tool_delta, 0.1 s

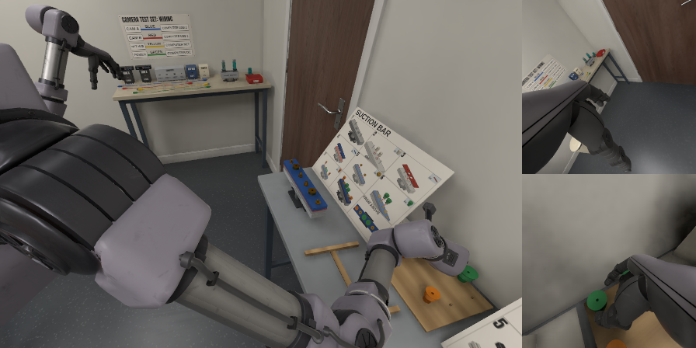R 488 566 395, 28 74 62, 86 9 -50, 32, tips 15 14 124, 23 79 125, 5 43 74, -11 40 66, -27 38 60. L -554 277 895, 0 100 0, -35 0 -94, 96, tips 15 12 123, 26 -105 124, 5 -106 125, -16 -106 122, -40 -102 103. Base. Camera 623, 0 62 79, 100 -1 0

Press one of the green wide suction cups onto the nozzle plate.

R498500517500501500501t501500500i500500500m500500500r500500499l500500499 L500500500 B500500500
